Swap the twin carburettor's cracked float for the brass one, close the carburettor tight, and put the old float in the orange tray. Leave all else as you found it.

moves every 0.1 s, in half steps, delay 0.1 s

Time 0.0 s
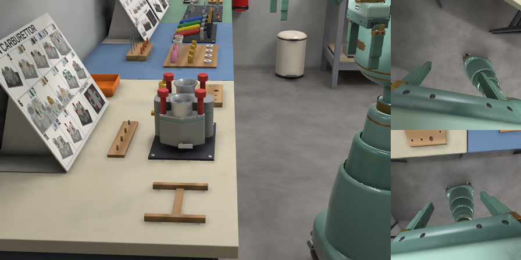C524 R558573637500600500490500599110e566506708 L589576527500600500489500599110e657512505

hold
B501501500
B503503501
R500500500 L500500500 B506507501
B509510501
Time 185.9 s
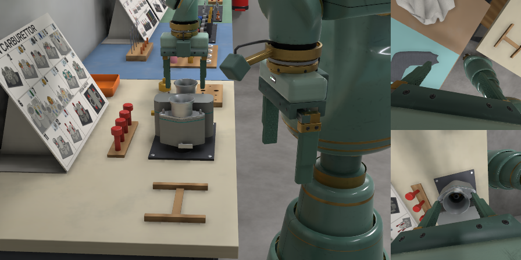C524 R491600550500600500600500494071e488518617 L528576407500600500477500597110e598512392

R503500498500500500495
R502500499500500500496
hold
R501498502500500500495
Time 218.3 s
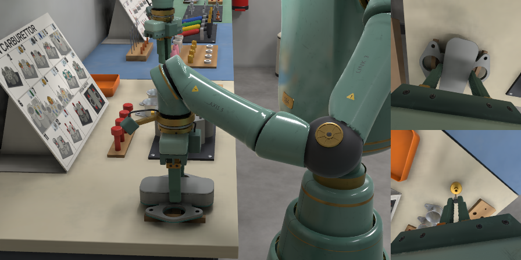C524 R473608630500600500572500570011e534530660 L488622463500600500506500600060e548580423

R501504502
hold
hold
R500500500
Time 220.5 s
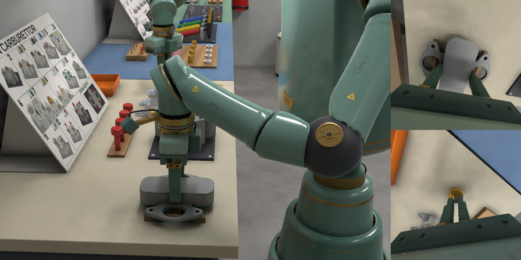C524 R473619630500600500572500570012e530530659 L488622463500600500506500600060e548580423

hold
hold
hold
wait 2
R501486502
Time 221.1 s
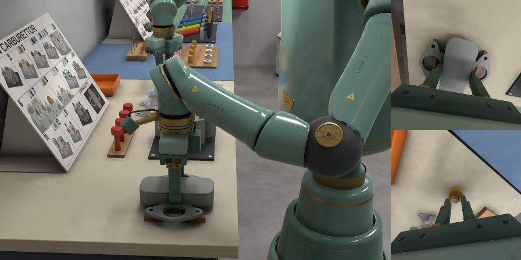C524 R473619630500600500572500570024e530530659 L488622463500600500506500600060e548580423

R501470502
R502458496
R505452486
R506444461500496500500
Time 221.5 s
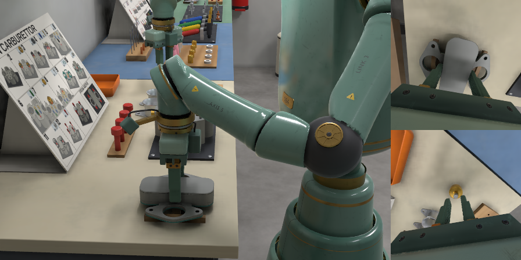C524 R473611629500600500572500570024e533530660 L488622463500600500506500600060e548580423

R507442435500492500500
R507454420500492500500
R510468413499492498500
R510480413499490498500
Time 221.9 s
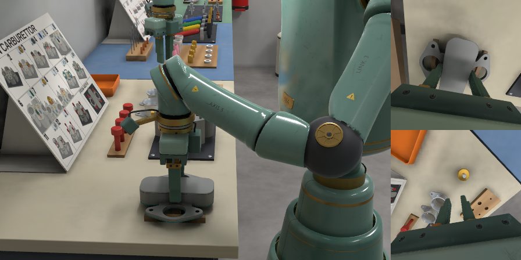C524 R474601612500600500567500574024e528528658 L488622463500600500506500600060e548580423

R505488414499490498500
R504490412500490500500
R506490411500490500500
R506492408498490501500
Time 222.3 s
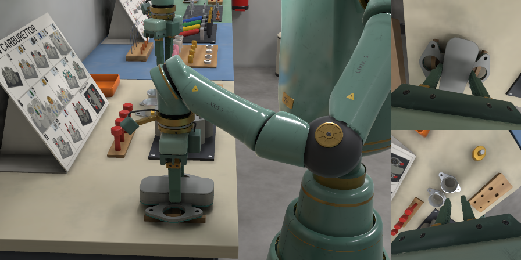C524 R475599593500600501562499579024e515525651 L488622463500600500506500600060e547580423

R507494405497488500500
R508496407499488498500
R507496410500488500500
R507496410498490501500
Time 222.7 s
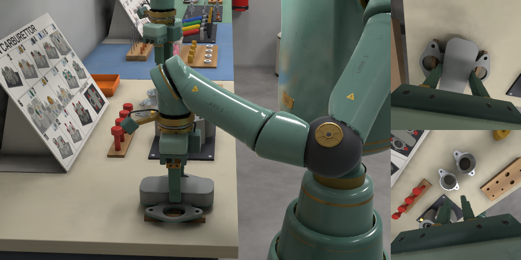C524 R477598570500600501554499584024e500523638 L488622463500600500506500600060e547580423

R509496408497490500500
R509498406497490500500
R510502403498490501500
R513506403500490500500
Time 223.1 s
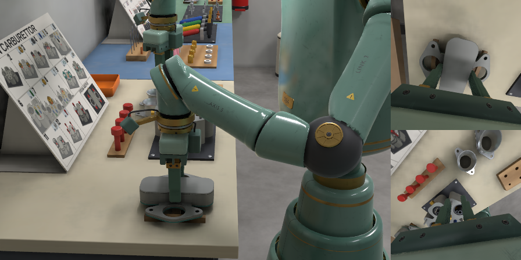C524 R478598552500600500548500588024e489523621 L488622463500600500506500600060e547580423

R512510409500490500500
R510516433
R507522460498498501500
R503528480
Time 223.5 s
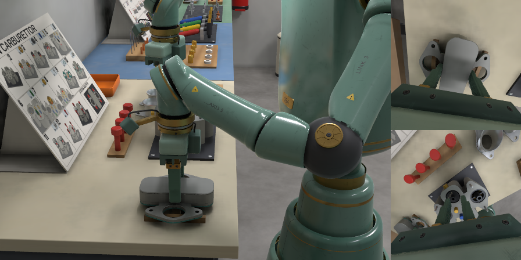C524 R480601537500600501544499590024e483526606 L488622463500600500506500600060e547580423

R500532490
R499524496
R500516500
hold
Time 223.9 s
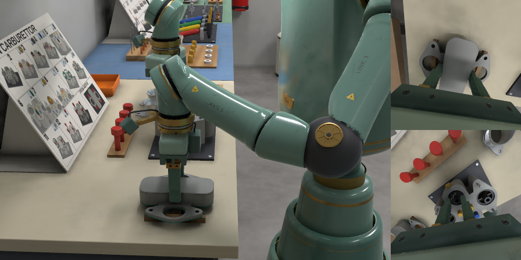C524 R480607536500600500544500590024e482529604 L488622463500600500506500600060e548580423

hold
hold
R504500502500500500503
R507500502
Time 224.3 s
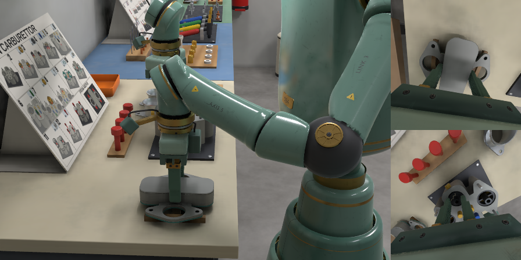C524 R480607536500600500544500590027e483530604 L488622463500600500506500600060e548580423

R507500502500500500497
hold
hold
R500498500500500500497
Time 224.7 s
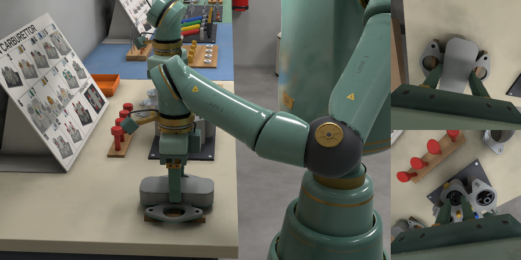C524 R481607536500600500544500590024e483530605 L488622463500600500506500600060e548580423

hold
R501500502500500500497
R501500502
R501500502500500500497
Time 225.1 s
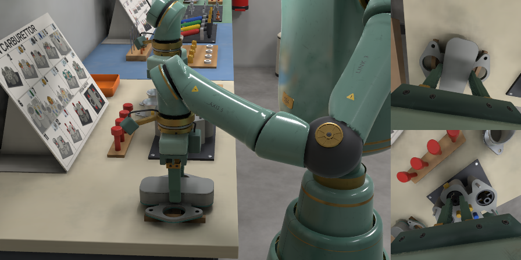C524 R481607536500600500544500590015e483530605 L488622463500600500506500600060e548580423

hold
R502498499500500500497
hold
R500498500500500500497
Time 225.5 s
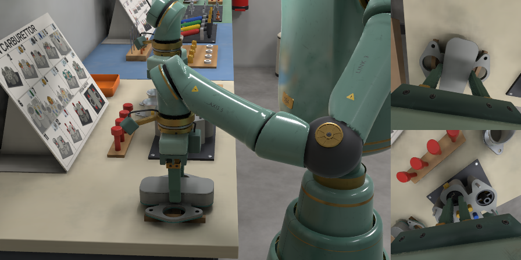C524 R481607536500600500544500590013e483530605 L488622463500600500506500600060e548580423

hold
R501500502500500500497
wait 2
R502498499498500501497
hold
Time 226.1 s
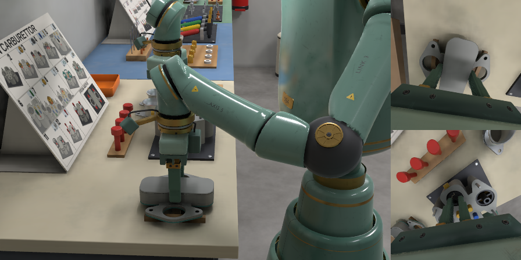C524 R481607536500600500544500590013e483530605 L488622463500600500506500600060e548580423

hold
R501494502
R501488502
R501482502
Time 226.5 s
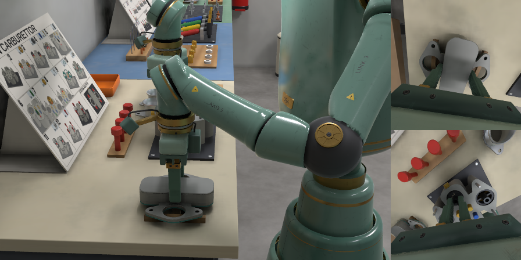C524 R481606536500600500544500590013e483529605 L488622463500600500506500600060e548580423

R502478503
R503476500
R503476500
R503476500
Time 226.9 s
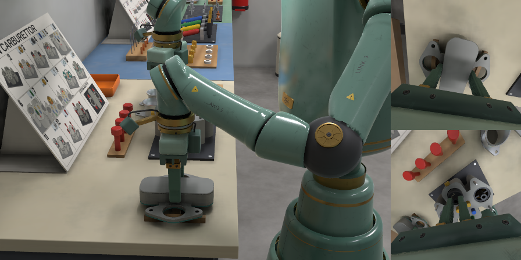C524 R481601536500600500544500590013e483526606 L488622463500600500506500600060e548580423

R501474502502500499500
R500464503
R500458510
R496468531500502500500
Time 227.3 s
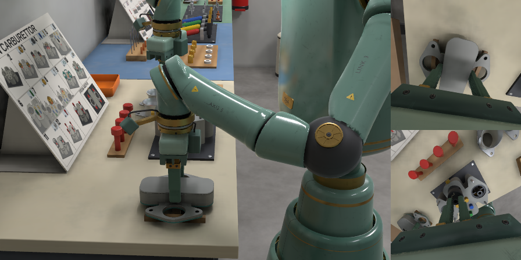C524 R481593538500600500544500590013e484522607 L488622463500600500506500600060e548580423

R491482552500504500500
R483492575500506500500
R480496590500508500500
R479500596502510499500
